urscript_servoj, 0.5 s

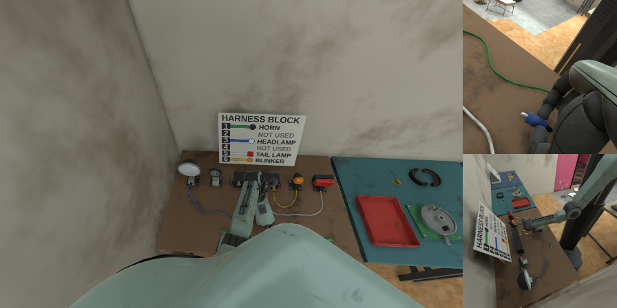R joints 67 19 60 -25 -108 156, 139 -423 19, -12 -14 -98, -76 65 0, 2, tips 22 40 128, 25 68 130, 8 54 77, -13 50 68. Torso joints 840. Base. Head -51 52. Camera 77 -59 973, 39 -48 -79, -78 -63 0
servoj([1.1725, 0.3306, 1.0524, -0.4343, -1.8926, 2.7141])
rq_move(250)
set_thumb([0.022, 0.040, 0.128])
set_index([0.025, 0.068, 0.130])
set_middle([0.008, 0.054, 0.077])
set_ring([-0.013, 0.050, 0.068])
set_torso([0.840])
set_base([0.000, 0.000, 0.0000])
set_head([-0.8913, 0.9063])

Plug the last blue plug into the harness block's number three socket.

servoj([1.1612, 0.3036, 1.1129, -0.4652, -1.9016, 2.6600])
rq_move(255)
set_thumb([0.024, 0.046, 0.126])
set_index([0.026, 0.063, 0.127])
set_middle([0.008, 0.054, 0.076])
set_ring([-0.013, 0.051, 0.067])
